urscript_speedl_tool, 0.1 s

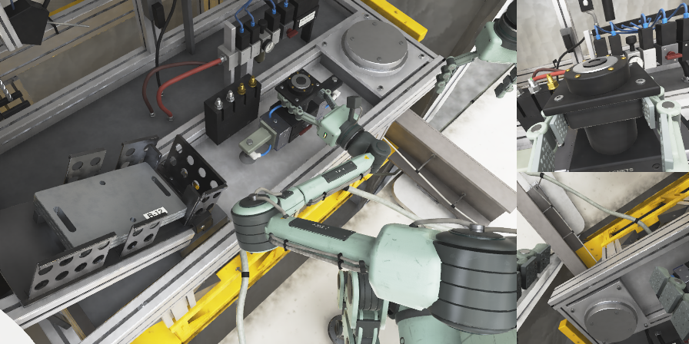R 487 662 588, 0 100 0, -100 0 4, 116. L 144 774 669, -67 1 74, 74 1 67, 66. Camera 896, 6 87 49, 100 -7 0

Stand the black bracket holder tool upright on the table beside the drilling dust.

speedl(in_tool([0.000, 0.000, 0.000, 0.00, 0.00, 0.00]), a=5) # right
rq_move(0) # right
speedl(in_tool([-0.095, -0.004, 0.002, 0.00, 0.00, 0.00]), a=5) # left
rq_move(132) # left
